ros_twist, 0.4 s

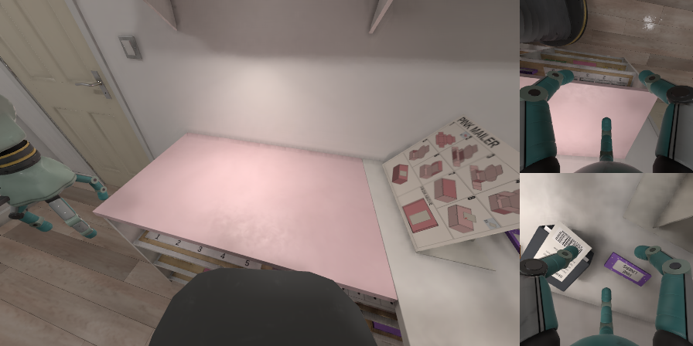R 289 -712 133, -2 10 -99, 95 -31 -5, 91, tips 0 -53 146, 46 27 147, -46 27 147. L 314 410 189, 0 0 -100, -42 91 0, 105, tips 0 60 147, 53 -30 147, -53 -30 147. Base. Camera 107 3 518, 75 3 -66, 5 -100 0

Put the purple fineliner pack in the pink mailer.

right_twist: {linear: {x: 0.046, y: -0.013, z: -0.008}, angular: {x: 0.16, y: 0.03, z: -0.06}}
right_gripper: {position: 0.091}
right_thumb: {thumb_x: 0.000, thumb_y: 0.000, thumb_z: 0.000}
right_index: {index_x: 0.000, index_y: 0.000, index_z: 0.000}
right_middle: {middle_x: 0.000, middle_y: 0.000, middle_z: 0.000}
left_twist: {linear: {x: 0.000, y: 0.000, z: 0.000}, angular: {x: 0.00, y: 0.00, z: 0.00}}
left_gripper: {position: 0.106}
left_thumb: {thumb_x: 0.000, thumb_y: 0.000, thumb_z: 0.000}
left_index: {index_x: 0.000, index_y: 0.000, index_z: 0.000}
left_middle: {middle_x: 0.000, middle_y: 0.000, middle_z: 0.000}
cmd_vel: {linear: {x: 0.000, y: 0.000}, angular: {z: 0.000}}
